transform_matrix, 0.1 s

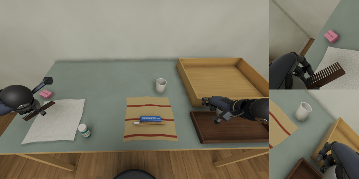R 399 -343 114, 1 0 -100, 98 19 1, 28, tips 16 17 106, 16 77 108, 6 44 74, -10 40 66, -21 39 60. L 408 444 120, 0 1 -100, -48 -88 -1, 16, tips 17 -25 107, 17 -68 108, 6 -45 65, -10 -42 58, -21 -41 52. Base. Head 0 49. Camera 128 0 594, 66 0 -75, 0 -100 0
right matrix: -0.194 0.981 0.009 0.399 0.981 0.194 -0.004 -0.343 -0.005 0.008 -1.000 0.114; gripper: 0.028; thumb: 0.016 0.017 0.106; index: 0.016 0.077 0.108; middle: 0.006 0.044 0.074; ring: -0.010 0.040 0.066; little: -0.021 0.039 0.060
left matrix: 0.876 -0.483 0.004 0.408 -0.483 -0.876 0.006 0.444 0.001 -0.007 -1.000 0.120; gripper: 0.016; thumb: 0.017 -0.025 0.107; index: 0.017 -0.068 0.108; middle: 0.006 -0.045 0.065; ring: -0.010 -0.042 0.058; little: -0.021 -0.041 0.052
base: 0.000 0.000 0.000
head: -0.001 0.850

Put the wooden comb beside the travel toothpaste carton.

right matrix: -0.194 0.981 0.008 0.400 0.981 0.194 -0.003 -0.343 -0.005 0.007 -1.000 0.114; index: 0.016 0.076 0.107; little: -0.022 0.040 0.059
left matrix: 0.827 -0.562 0.000 0.416 -0.562 -0.827 -0.003 0.397 0.002 0.003 -1.000 0.126; gripper: 0.001; thumb: 0.017 -0.026 0.105; index: 0.018 -0.063 0.106; ring: -0.010 -0.041 0.058; little: -0.021 -0.041 0.053
base: 0.000 0.000 0.001
